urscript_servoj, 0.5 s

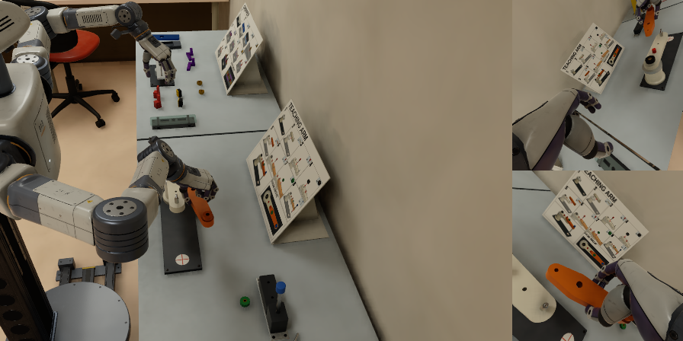R joints 100 42 -110 124 49 -65 83, 504 -94 194, 2 1 -100, 97 22 2, 36, tips 15 20 124, 24 71 126, 6 71 125, -10 42 56, -22 41 51. L joints 88 98 -76 116 107 -66 -18, 421 410 305, 0 0 -100, -82 58 0, 65, tips 15 -7 125, 24 -87 126, 7 -87 126, -10 -41 66, -22 -39 60. Torso joints 731. Base. Camera 430 -1038 1119, 18 73 -65, 98 -20 6
servoj([1.7393, 0.7249, -1.9135, 2.1595, 0.8614, -1.1290, 1.4406]) # right
rq_move(160) # right
set_thumb([0.015, 0.020, 0.124]) # right
set_index([0.024, 0.071, 0.126]) # right
set_middle([0.006, 0.071, 0.125]) # right
set_ring([-0.010, 0.042, 0.056]) # right
set_little([-0.022, 0.041, 0.051]) # right
servoj([1.5344, 1.7135, -1.3177, 2.0287, 1.8630, -1.1437, -0.3098]) # left
rq_move(83) # left
set_thumb([0.015, -0.007, 0.125]) # left
set_index([0.024, -0.087, 0.126]) # left
set_middle([0.007, -0.087, 0.126]) # left
set_ring([-0.010, -0.041, 0.066]) # left
set_little([-0.022, -0.039, 0.060]) # left
set_torso([0.731])
set_base([0.000, 0.000, 0.0000])

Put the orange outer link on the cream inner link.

servoj([1.7589, 0.6233, -1.8897, 2.3235, 0.8840, -1.4372, 1.8309]) # right
rq_move(199) # right
set_thumb([0.017, 0.033, 0.122]) # right
set_index([0.023, 0.063, 0.124]) # right
set_middle([0.006, 0.064, 0.123]) # right
set_ring([-0.011, 0.043, 0.056]) # right
set_little([-0.021, 0.041, 0.051]) # right
servoj([1.5343, 1.7109, -1.3171, 2.0298, 1.8601, -1.1442, -0.3061]) # left
rq_move(84) # left
set_middle([0.007, -0.087, 0.125]) # left
set_ring([-0.010, -0.041, 0.065]) # left
set_little([-0.021, -0.039, 0.059]) # left
set_base([0.000, 0.000, 0.0001])
